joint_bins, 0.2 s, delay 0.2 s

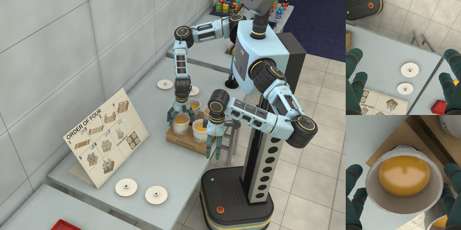R joints 78 13 -105 95 -104 74 75, 391 17 133, 1 -1 -100, -98 -18 -1, 104, tips 18 -60 131, 19 60 131, -19 60 131, -19 -60 131. L joints 122 104 -109 130 -88 104 103, 319 399 335, 0 0 -100, 25 97 0, 104, tips 19 60 131, 19 -60 131, -19 -60 131, -19 60 131. Torso joints 841. Base. Camera 602 1322 1325, -10 -74 -66, -99 13 0

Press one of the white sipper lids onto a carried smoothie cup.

137 151 132 156 133 134 131 239 128 128 128 128 128 128 128 128 128 128 128 128 128 128 128 128 128 128 128 236 128 128 128 128 128 128 128 128 128 128 128 128 128 128 128 128
